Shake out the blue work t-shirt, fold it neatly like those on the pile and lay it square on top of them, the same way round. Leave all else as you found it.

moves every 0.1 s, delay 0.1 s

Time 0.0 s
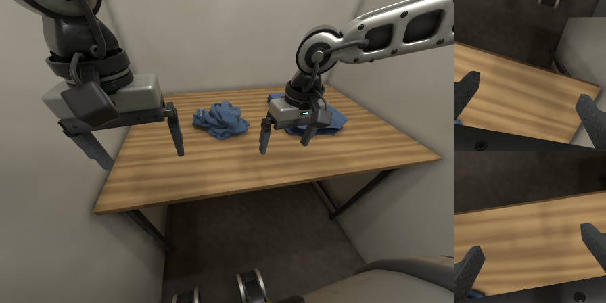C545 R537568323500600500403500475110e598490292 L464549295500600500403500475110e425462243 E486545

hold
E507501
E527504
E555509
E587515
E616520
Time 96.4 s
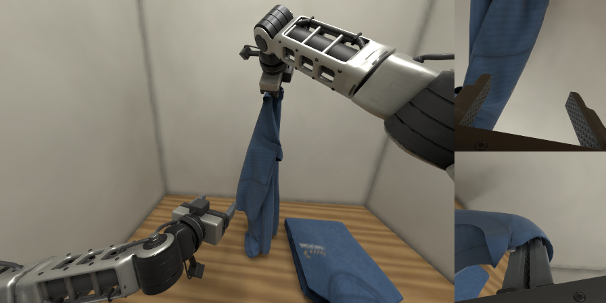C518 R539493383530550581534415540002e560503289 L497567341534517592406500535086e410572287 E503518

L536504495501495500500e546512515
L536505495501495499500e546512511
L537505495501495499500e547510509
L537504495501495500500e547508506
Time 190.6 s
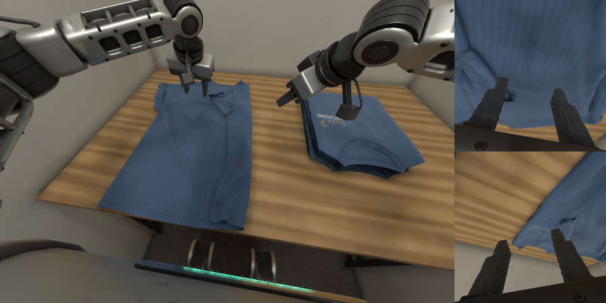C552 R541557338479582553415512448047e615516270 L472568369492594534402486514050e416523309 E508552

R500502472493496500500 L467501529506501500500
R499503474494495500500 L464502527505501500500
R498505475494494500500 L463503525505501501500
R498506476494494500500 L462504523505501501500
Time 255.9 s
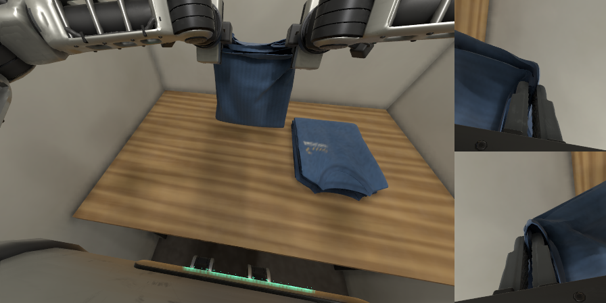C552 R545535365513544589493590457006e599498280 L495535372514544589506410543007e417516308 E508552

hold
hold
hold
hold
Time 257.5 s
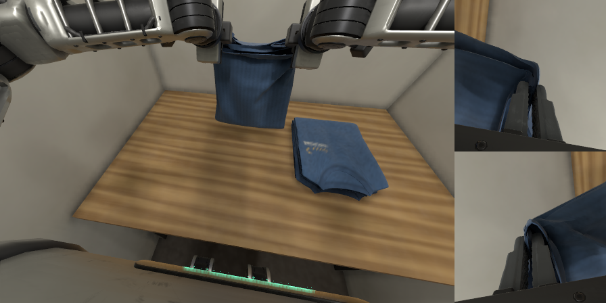C552 R545535365513544589493590456006e602511282 L495535372514544589506410543007e417516308 E508552

Re500541507
Re496540507
Re494538505
Re490540505
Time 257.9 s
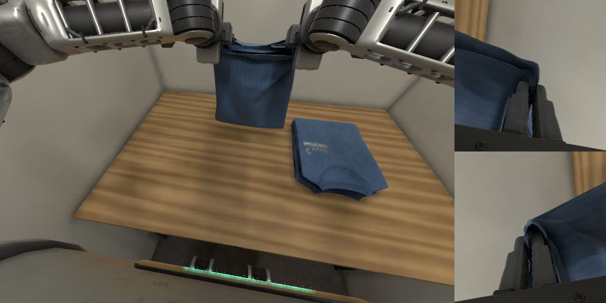C552 R545535365513544589493590456006e601528285 L495535372514544589506410543007e417516308 E508552

Re488540504
Re483541504
Re481538503
R500499500e477537502
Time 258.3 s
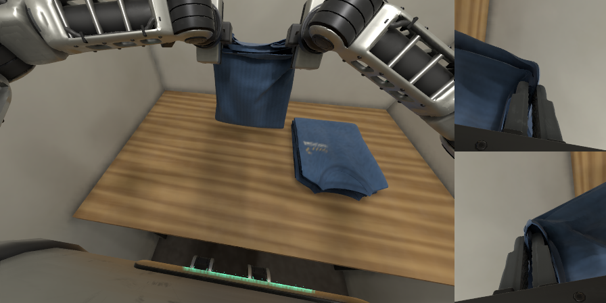C552 R545535365513544589493590456006e594545287 L495535372514544589506410543007e417515308 E508552

Re474536501
Re470535500
Re468533499
Re464530498
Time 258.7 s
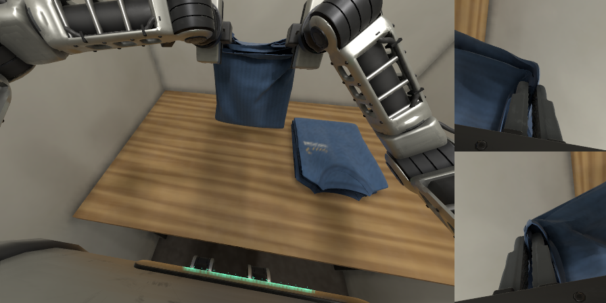C552 R545535365513544589493590456006e586556287 L495535372514544589506410543007e417516308 E508552

Re461527497
Re459524496
Re457521495
Re455517494
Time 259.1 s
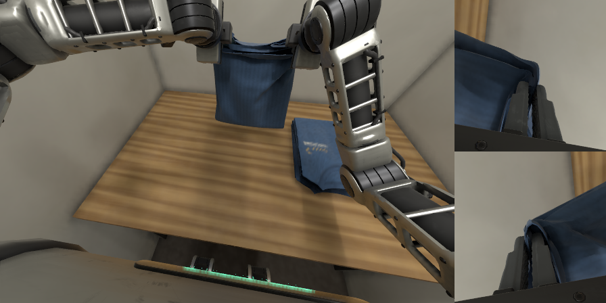C552 R545535365513544589493590456006e569568286 L495535372514544589506410543007e417516308 E508552

Re453512493
R500500500e466507494
Re485503497
hold
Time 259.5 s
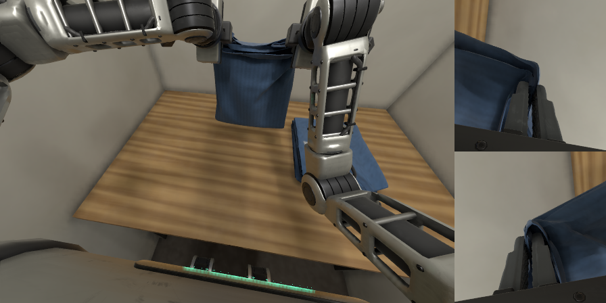C552 R545535365513544589493590456006e552573283 L495535372514544589506410543007e417516308 E508552

hold
hold
hold
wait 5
B495500500
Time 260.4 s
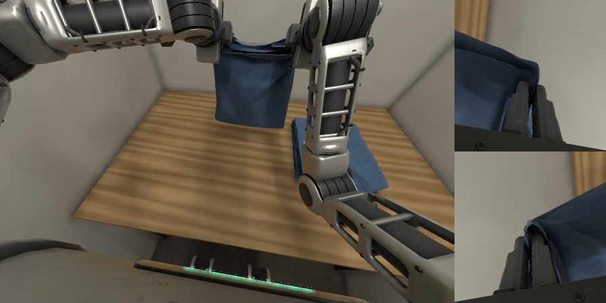C552 R545535365513544589493590457006e551573283 L495535372514544589506410543007e417515308 E508552

B482500500
B470500500
B467500500
B476500500
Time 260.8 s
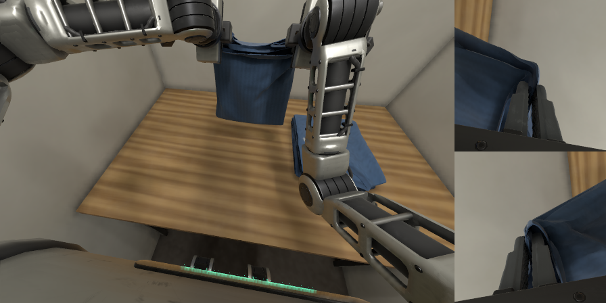C552 R545535365513544589493590457006e551573281 L495535372514544589506410543007e417515307 E508552

B489500503
B495500511
B490500524
L498499499 B481499538
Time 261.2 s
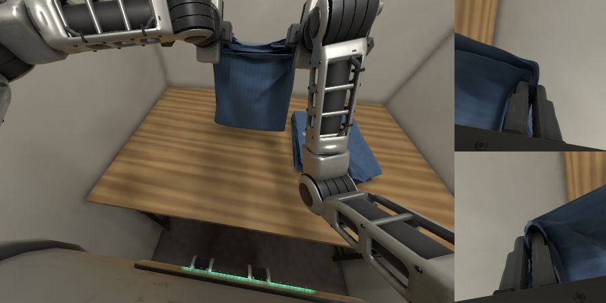C552 R545535365513544589493590456006e550573282 L495535372514544589506410543007e415515306 E508552

R498497497 B474499551
R498498499 L498499498 B469498561
B465498568
L499499499 B462498573
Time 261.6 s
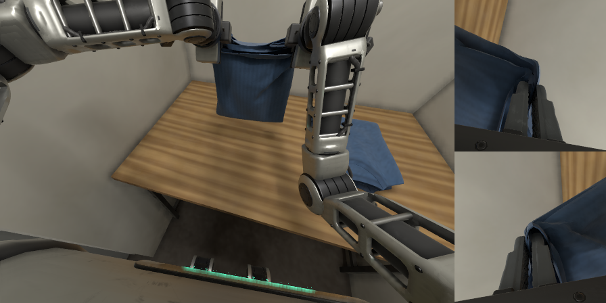C552 R545535365513544589493590456006e551573283 L494535372514544589506410543007e416516308 E508552

B461497576
B461497576
R500500500 L500500500500499500500 B462497573
B465498568
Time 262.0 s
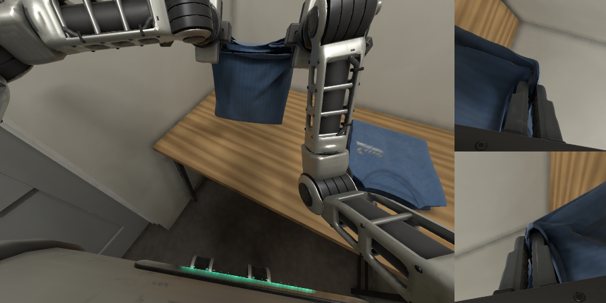C552 R545534365513544589493590457006e551573283 L494535372514543589506410543007e416516308 E508552

B470498560
R502500500 L501500501 B475499550
L502500501 B481499538
B488500524
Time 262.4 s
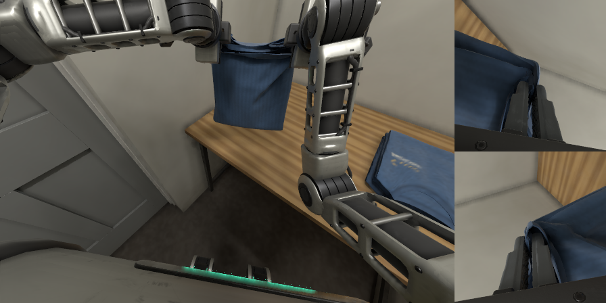C552 R545534365513544589493590457006e550573283 L494535372513544589506410543007e416516307 E508552

R501501500 L502500501500500500500 B495500510
R502501501 B496500496
L502501501 B491500482
B484501468
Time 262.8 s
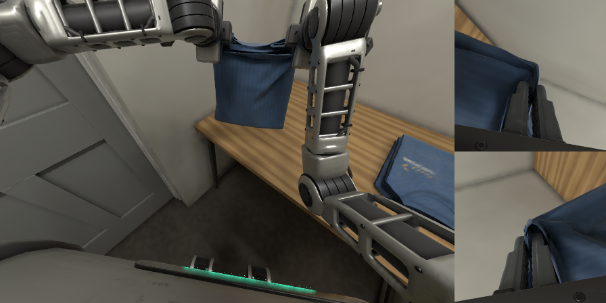C552 R545535365513544589493590456006e552573281 L495535372513544589506410543007e418515308 E508552

R501498497 B477501456
R502499498 L501499499 B471501445
B466502436
B462502429
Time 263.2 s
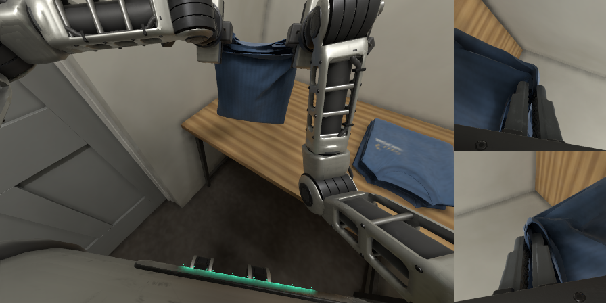C552 R546535365513544589493590457006e553573279 L495535372513544589506410543007e419515309 E508552

L500499499 B460503425
Le499495499 B460503423
R500500500500501499500 L500500500500501500500 B461503424
R500500500 B464502428
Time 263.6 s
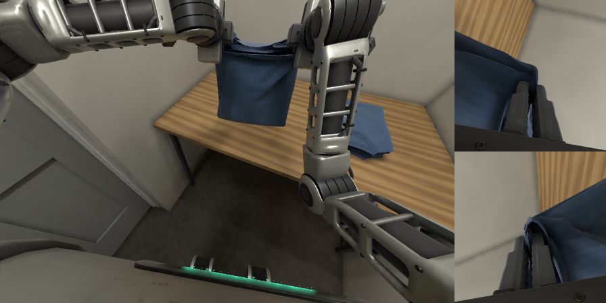C552 R546534365513544589493590457006e551573283 L495535372513544589506410543007e417515309 E508552

B467502435
B471502444
L499499500 B476501454
R498500500 B483501466
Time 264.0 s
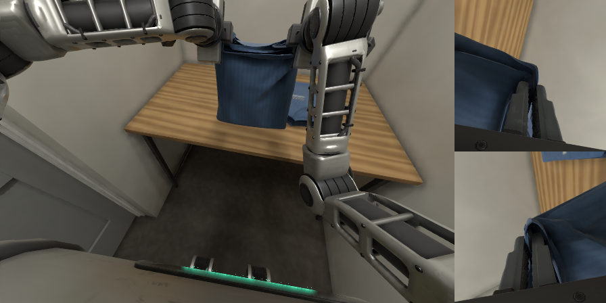C552 R546534365514544589493590457006e552573281 L495535372514544589506410543007e418514309 E508552

R499500501 L499500501 B490500480
L498501501 B497500491
R498500502500500501500 L498501501500499500500 B503500492
R499500501 B509500482
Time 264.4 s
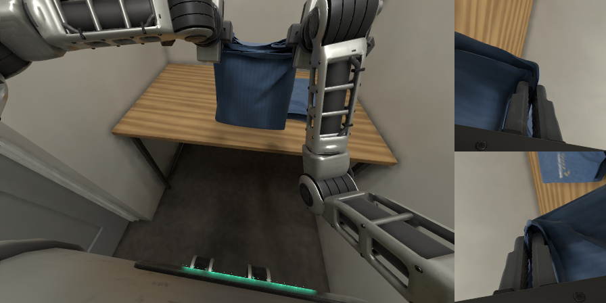C552 R545534365514544589493590457006e552573283 L495534372514544589506410543007e417514309 E508552

B514499468
R503501500 B519499456
L502500500500501500500 B524499446
R501500500 B528499438
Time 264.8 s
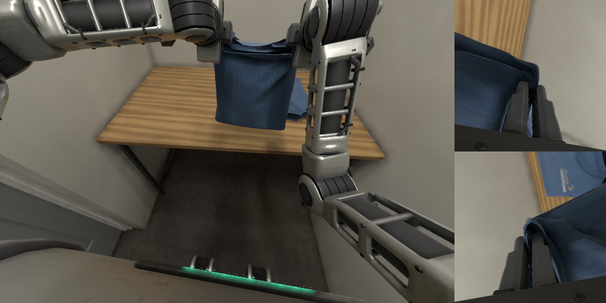C552 R545534365513544589493590457006e551573283 L495535372513544589506410544007e417514309 E508552

B531498431
B533498426
L502500500 B535497422
R501500500 B535497420
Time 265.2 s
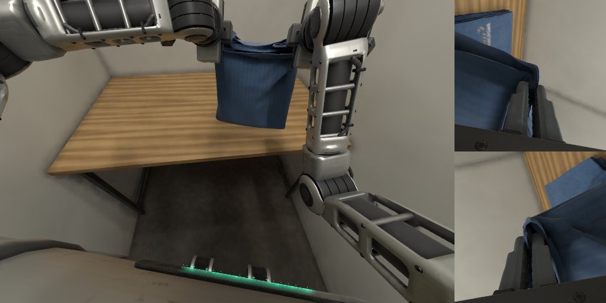C552 R546534365513544589493590457006e554573283 L495535372514544589506410544007e420514313 E508552

B535497421
B534498424
B532498429
B529498436
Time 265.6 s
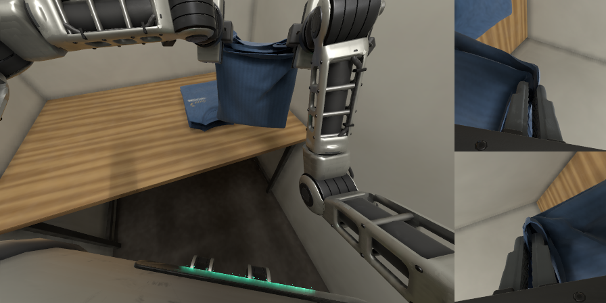C552 R546535365513544589493590457006e551573283 L495535372514544589506410544007e417514308 E508552

B525498444
R499499499 L499499499 B520499453
B516500464
L498499499 B511500476
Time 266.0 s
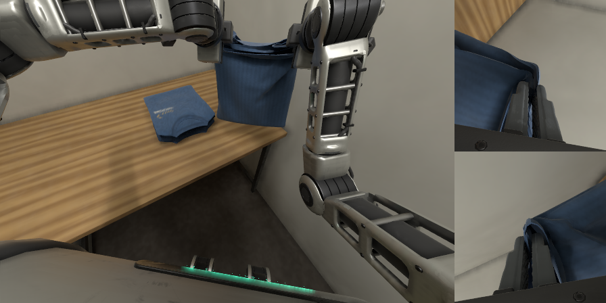C552 R546535365513544589493590457006e551573283 L495535372514544589506410544007e417514308 E508552

R499499500 B505500488
R499499500 L498499499 B503500501
B506500514
B512500526
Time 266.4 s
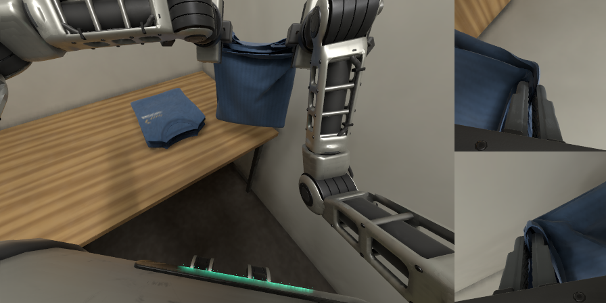C552 R545534365513544589493590457006e551573283 L495535372514544589506410544007e416514308 E508552

R499501502 B518501538
R499501501500500500500 L499501501 B524501549
B529501559
R499500501 B532502567
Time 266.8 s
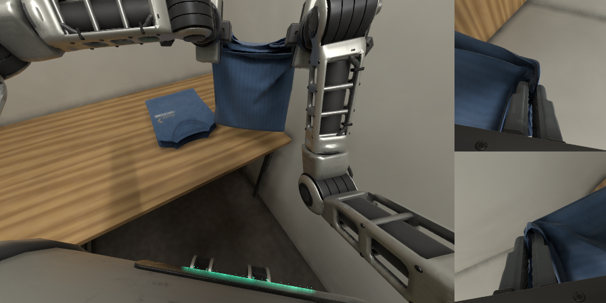C552 R545534365513544589493590457006e550573286 L494534372514544589506410544007e414514308 E508552

B534503573
R498499500 L498499500 B536503576
L498499500501499500500 B537502578
B537502578
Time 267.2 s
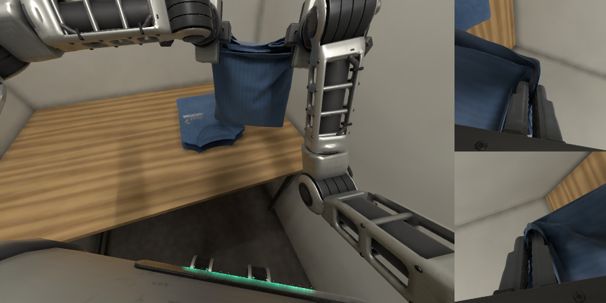C552 R545534365513544589493590457006e549573287 L494534372514544589506410543007e414514307 E508552

B536503576
B533503571
B530502565
B526501556
